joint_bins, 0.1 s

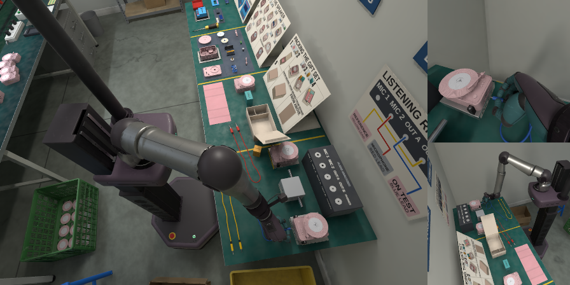R joints 28 72 10 98 29 -42 30, 585 -212 48, 54 12 -83, 20 -98 0, 0, tips 18 36 106, 19 54 109, 7 43 67, -10 41 60, -22 40 55. Torso joints 881. Base. Camera 402 -338 997, -12 49 -87, 99 4 -11

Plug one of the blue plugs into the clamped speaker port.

128 127 128 129 128 128 128 0 128 128 128 128 128 128 128 128 128 128 128 128 128 128 128 128 128 128 128
